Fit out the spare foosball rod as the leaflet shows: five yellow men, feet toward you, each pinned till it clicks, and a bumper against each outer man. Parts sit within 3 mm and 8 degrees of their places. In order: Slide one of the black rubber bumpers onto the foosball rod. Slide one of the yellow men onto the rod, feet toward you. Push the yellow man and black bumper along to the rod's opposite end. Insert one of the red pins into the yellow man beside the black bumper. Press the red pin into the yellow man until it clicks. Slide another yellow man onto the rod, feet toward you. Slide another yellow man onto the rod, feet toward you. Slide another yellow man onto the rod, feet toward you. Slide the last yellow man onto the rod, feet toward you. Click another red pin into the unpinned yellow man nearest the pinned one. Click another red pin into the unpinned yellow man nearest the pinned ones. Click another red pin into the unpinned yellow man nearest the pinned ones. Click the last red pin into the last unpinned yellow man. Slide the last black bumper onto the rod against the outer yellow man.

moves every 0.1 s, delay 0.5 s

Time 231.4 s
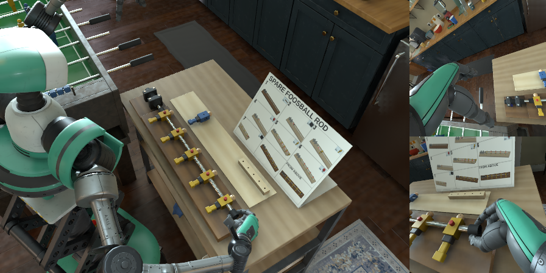C550 R524766385461562568587500549012t515528624i515563625m507545563r489543556l478542551e447707319 L436657520500600500440500420096t515512623i521394624m504394625r487393622l472396602e359664517

R497499505
R497500506
R497500506
R497499505
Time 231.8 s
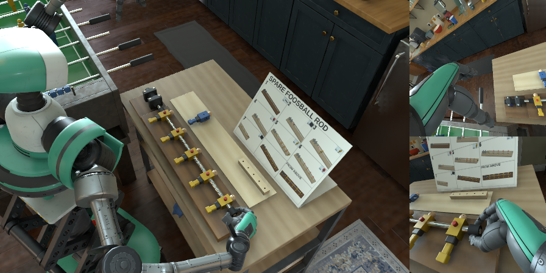C550 R523766387461562568587500549012t514528624i515563625m507545563r489543556l478542551e447707319 L436657520500600500440500420096t515512623i521394624m504394625r487393622l472396602e359664517

R497499503
R497500503
R497500503
hold
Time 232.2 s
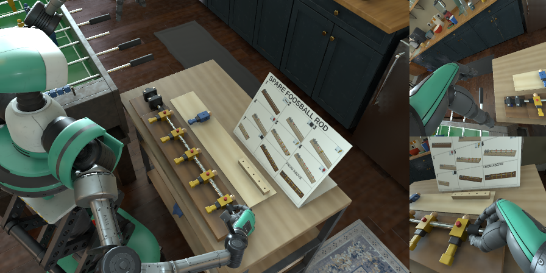C550 R521766389461562568587500549012t515528624i515563625m507545563r489543556l478542551e447707318 L436657520500600500440500420096t515512623i521394624m504394625r487393622l472396602e359664517

hold
Rt502509498i501493498
Rt501504499i500497499
Rt500499500i500500501
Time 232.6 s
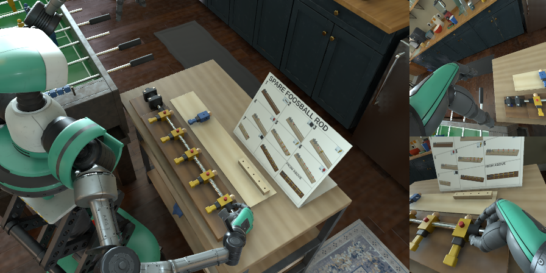C550 R520766390461562568587500549012t514528624i515563625m507545563r489543556l478542551e446707318 L436657519500600500440500420096t515512623i521394624m504394625r487393622l472396602e359664517

Ri500501500
Rt500498500i500501500
R500500500t500498500i500502499
Rt500496500i500503500
Rt501492500i500509500m500501503r500498503l500500502
Rt501487500i500514500m500498507r500498506l501498505
